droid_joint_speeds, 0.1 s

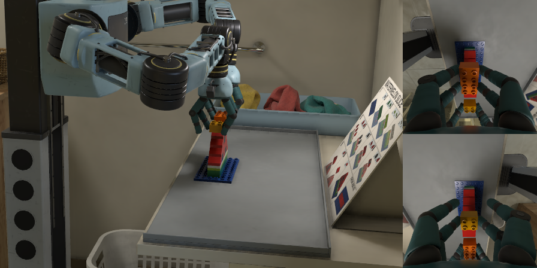R joints 74 34 -75 119 81 -97 -97, 379 -59 143, 1 8 -100, -100 2 -1, 46, tips 19 -25 131, 19 37 131, -19 19 131, -19 -22 131. L joints 101 40 -102 120 -83 72 76, 384 67 146, 0 -16 -99, 100 -4 0, 25, tips 18 19 130, 19 -22 130, -19 -21 131, -19 19 130. Torso joints 682. Base. Camera 552 -1675 559, -12 96 -26, 99 13 3

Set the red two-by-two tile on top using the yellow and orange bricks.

[-0.04, 0.34, 0.08, 0.20, 0.06, 0.01, -0.14, 0.59, 0.000, 0.000, 0.000, 0.000, 0.000, 0.000, 0.000, 0.000, 0.000, 0.000, 0.000, 0.000, 0.04, 0.02, 0.05, 0.01, 0.06, 0.05, -0.02, 0.91, 0.000, 0.000, 0.000, 0.000, 0.000, 0.000, 0.000, 0.000, 0.000, 0.000, 0.000, 0.000, 0.000, 0.000, 0.000, 0.00]
